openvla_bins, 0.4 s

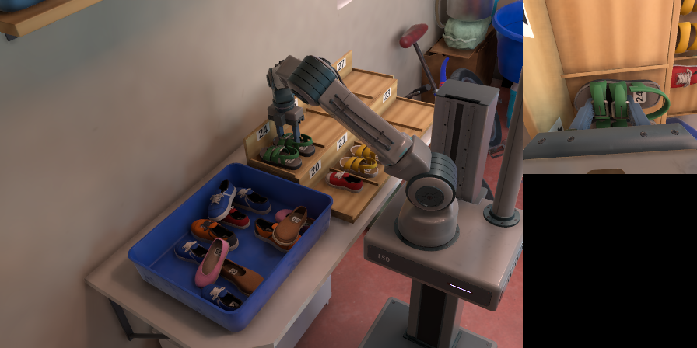R 92 -116 1665, 15 80 59, 79 26 -56, 51. Base. Camera 1076, -12 -78 -61

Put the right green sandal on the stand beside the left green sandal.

128 128 128 128 128 128 152 128 128 128
